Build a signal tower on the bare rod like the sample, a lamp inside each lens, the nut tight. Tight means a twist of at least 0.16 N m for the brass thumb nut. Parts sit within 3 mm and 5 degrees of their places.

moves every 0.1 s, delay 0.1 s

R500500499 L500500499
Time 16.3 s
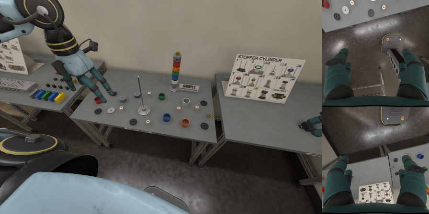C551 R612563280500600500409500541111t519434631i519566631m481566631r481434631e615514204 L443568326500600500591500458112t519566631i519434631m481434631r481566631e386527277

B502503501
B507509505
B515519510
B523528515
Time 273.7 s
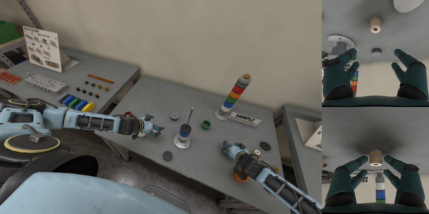C551 R598668314517573566403500525031t518478631i519525631m481526631r481474631e611589216 L491649340552573544435500576081t518548631i519452631m481452631r481548631e397572301

Rt500505500i500495500m500494500r500506500
Rt500505500i500495500m500494500r500506500
Rt500505500i500495500m500494500r500506500
Rt500499500i500500499m500494500r500506500
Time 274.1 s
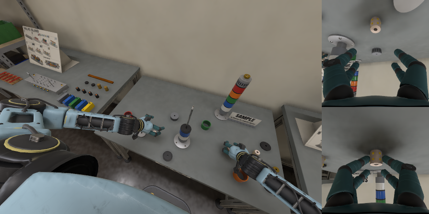C551 R598668314517573566403500525023t518483631i519522631m481519631r481481631e611589216 L491649340552573544435500576081t518548631i519452631m481452631r481548631e397572301

Rt500499500m500494500r500506500
Rm500494500r500506500
Rm500494500r500506500
Ri500501501m500494500r500506500
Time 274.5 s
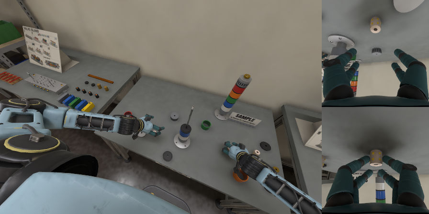C551 R598668314517573566403500525024t518481631i519522630m481512631r481488631e611589216 L491649340552573544435500576081t518548631i519452631m481452631r481548631e397572301

Rm500494500r500506500
Rm500494500r500506500
Rt500503499i500496499m500496498r500504498
Rt500503500i500497500m500497500r500503500
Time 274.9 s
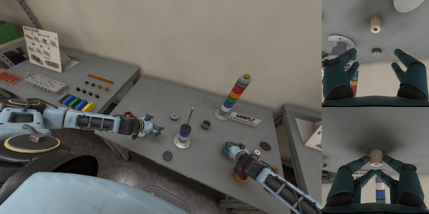C551 R598668314517573566403500525025t518481631i519523631m481507632r481493632e611589216 L491649340552573544435500576081t518548631i519452631m481452631r481548631e397572301

Rt500505500i500494500
Rt500504499i500493498m500493497r500507497
Rt500508496i500485495m500485492r500515492
Rt500512494i500479491m500480488r500520488
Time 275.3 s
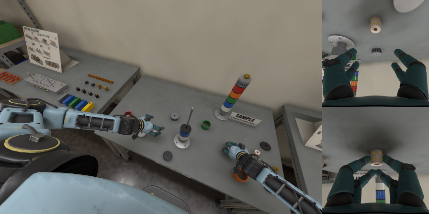C551 R598668314517573566403500525021t518484631i519521631m481506631r481494631e611589216 L491649340552573544435500576081t518548631i519452631m481452631r481548631e397572301

Ri500480492m500481489r500519489
Ri500480492m500480489r500520489
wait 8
R500496499
R500492498
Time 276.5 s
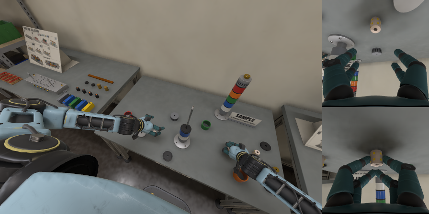C551 R598668314517573566403500525019t518485630i519520631m481505631r481495631e612588216 L491649340552573544435500576081t518548631i519452631m481452631r481548631e397572301

R500484498
R499476499
R497466500500498500500
R493459501500497500500
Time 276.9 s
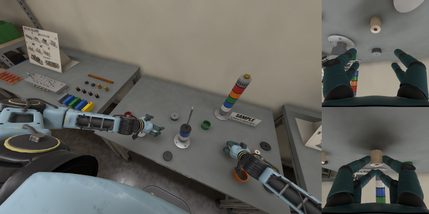C551 R598662314517573566403500525019t518485630i519520631m481505631r481495631e614585215 L491649340552573544435500576081t518548631i519452631m481452631r481548631e397572301

R489456502500494500500
R485456503500493500500
R481456504500492501500
R480456505500491501500
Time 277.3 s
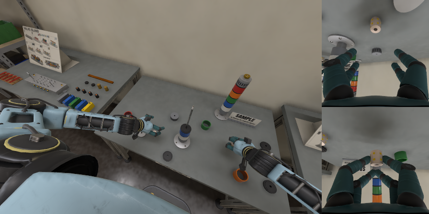C551 R595648315513574567402500519019t518485630i519520631m481505631r481495631e617579213 L491649340552573544435500576081t518548631i519452631m481452631r481548631e397572301

R479456505500491500500
R479456505500491500500
R478457505500491500500
R477458505500491501500
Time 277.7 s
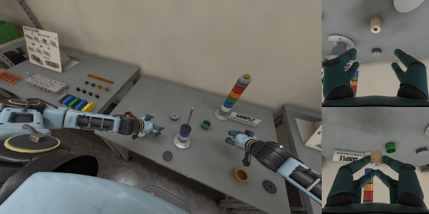C551 R588633317506574567400500509019t518485630i519520631m481505631r481495631e619574214 L491649340552573544435500576081t518548631i519452631m481452631r481548631e397572301

R476459504500491501500
R476458503499491501500e504486511
R477457503499491500500
R477457503500491500500
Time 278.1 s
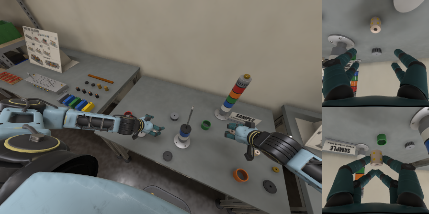C551 R580620319499574567400499499019t518485630i519520631m481505631r481495631e620570217 L491649340552573544435500576081t518548631i519452631m481452631r481548631e397572301

R477457503500491500500
R477457503500491501500
R477457504500492501500
R476458504500492501500
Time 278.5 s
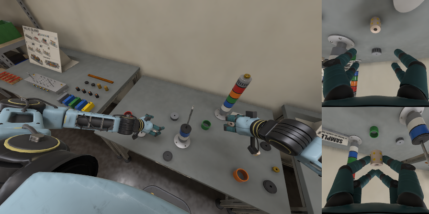C551 R573607320493574566401499490019t518485630i519520631m481505631r481495631e621567220 L491649340552573544435500576081t518548631i519452631m481452631r481548631e397572301

R476457505500491500500
R476457506500491500500
R476458506500491500500
R475460506500492501500
